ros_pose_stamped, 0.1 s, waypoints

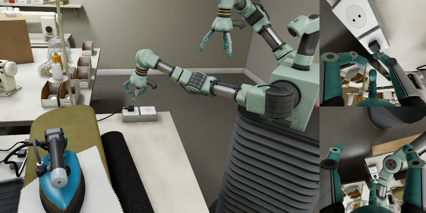R 383 8 408, 0 0 -100, 0 100 0, 142, tips 0 -82 147, 71 41 147, -71 41 147. L 721 236 130, 27 6 -96, -69 71 -15, 19, tips 0 9 150, 19 -11 117, -18 -10 117. Camera -55 1116 703, 50 -73 -47, -81 -59 5
right_pose: {position: {x: 0.3835, y: 0.0078, z: 0.4084}, orientation: {x: 0.000, y: -1.000, z: 0.001, w: 0.001}}
right_gripper: {position: 0.1421}
right_thumb: {thumb_x: 0.0000, thumb_y: -0.0818, thumb_z: 0.1467}
right_index: {index_x: 0.0707, index_y: 0.0407, index_z: 0.1467}
right_middle: {middle_x: -0.0707, middle_y: 0.0407, middle_z: 0.1467}
left_pose: {position: {x: 0.7213, y: 0.2355, z: 0.1296}, orientation: {x: -0.378, y: 0.915, z: -0.026, w: 0.136}}
left_gripper: {position: 0.0187}
left_thumb: {thumb_x: 0.0000, thumb_y: 0.0094, thumb_z: 0.1501}
left_index: {index_x: 0.0187, index_y: -0.0107, index_z: 0.1175}
left_middle: {middle_x: -0.0184, middle_y: -0.0105, middle_z: 0.1173}

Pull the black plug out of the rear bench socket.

right_pose: {position: {x: 0.3828, y: 0.0074, z: 0.4082}, orientation: {x: 0.000, y: -1.000, z: 0.001, w: 0.001}}
left_pose: {position: {x: 0.7212, y: 0.2355, z: 0.1291}, orientation: {x: -0.382, y: 0.913, z: -0.029, w: 0.138}}
left_gripper: {position: 0.1191}
left_thumb: {thumb_x: 0.0000, thumb_y: 0.0714, thumb_z: 0.1511}
left_index: {index_x: 0.0637, index_y: -0.0367, index_z: 0.1485}
left_middle: {middle_x: -0.0644, middle_y: -0.0375, middle_z: 0.1483}
